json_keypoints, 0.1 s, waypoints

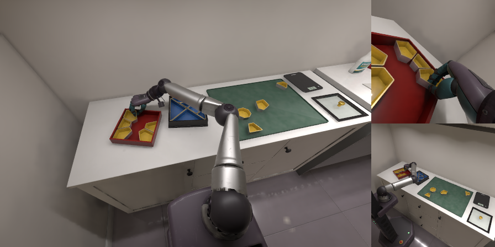R 639 276 39, 4 38 -92, -6 92 38, 0, tips 14 40 124, 24 53 125, 8 53 126, -10 43 56, -22 42 51. Base. Camera 18 136 651, 62 -15 -77, -23 -97 0
{"arm": {"points": [634.8, 230.0, 150.2, 639.9, 266.4, 35.5, 638.7, 284.9, 43.1], "thumb": [14.2, 40.2, 123.8], "index": [23.9, 52.8, 124.8], "middle": [7.6, 52.8, 125.6], "ring": [-10.0, 43.0, 55.7], "little": [-22.0, 42.1, 50.7]}, "base": [0.0, 0.0, 0.000]}

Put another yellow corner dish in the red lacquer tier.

{"arm": {"points": [634.7, 234.1, 152.2, 640.6, 270.3, 37.5, 639.9, 288.8, 45.1], "thumb": [15.3, 60.6, 115.1], "index": [20.8, 43.1, 120.3], "middle": [5.2, 39.9, 118.6], "ring": [-10.1, 43.3, 55.6], "little": [-21.6, 42.1, 50.6]}, "base": [0.0, -0.4, 0.000]}
